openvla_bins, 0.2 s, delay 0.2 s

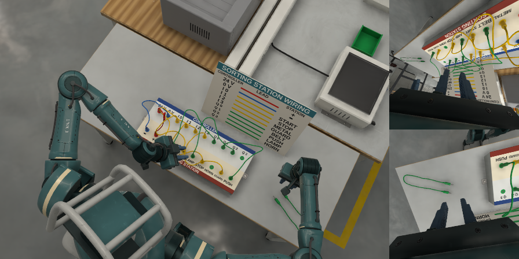R 351 205 1328, -8 39 92, -87 -48 13, 31. L -41 87 1305, 59 7 81, -27 -92 27, 25. Base. Camera 1511, 1 -28 -96

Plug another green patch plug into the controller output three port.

132 137 130 120 129 157 72 128 128 128 128 128 128 57 128 128 128
